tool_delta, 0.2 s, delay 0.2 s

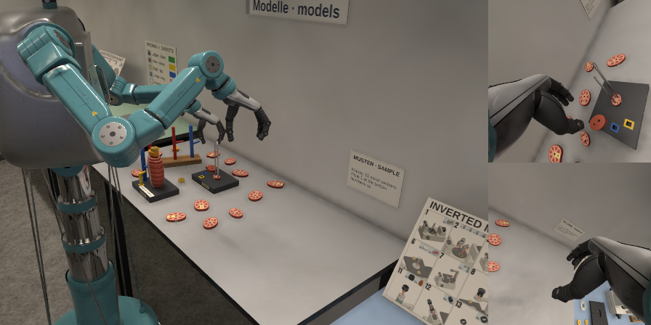R 6 391 1054, 0 100 0, 96 -1 27, 65, tips 15 7 125, 21 87 126, 4 87 125. L -129 597 1550, 2 100 1, -100 2 -9, 44, tips 15 -18 124, 21 -77 125, 4 -77 125. Base. Camera 750, 0 41 91, 100 0 0

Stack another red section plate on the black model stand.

R500500500500500500501t500501500i500500500m500500500 L499500572500500500509t500505500i500496500m500496500 B500500500
